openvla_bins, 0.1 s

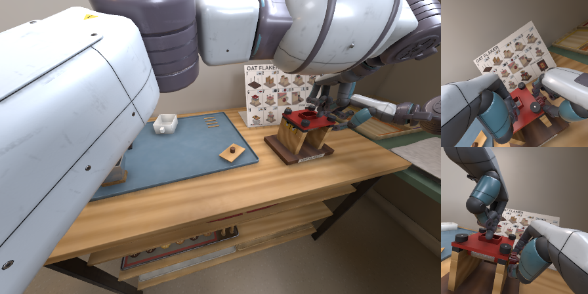R 412 -95 564, -54 42 73, -20 -91 37, 14, tips 21 35 152, 23 82 155, 9 56 78. L 339 -117 503, 1 78 63, 23 61 -76, 0, tips 30 -55 100, 26 -58 153, 8 -54 93. Camera 400, 0 -78 -62

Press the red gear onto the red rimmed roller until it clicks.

127 128 128 128 128 128 1 128 128 128 128 128 128 128 128 128 128 128 128 128 128 128 0 128 128 128 128 128 128 128 128 128
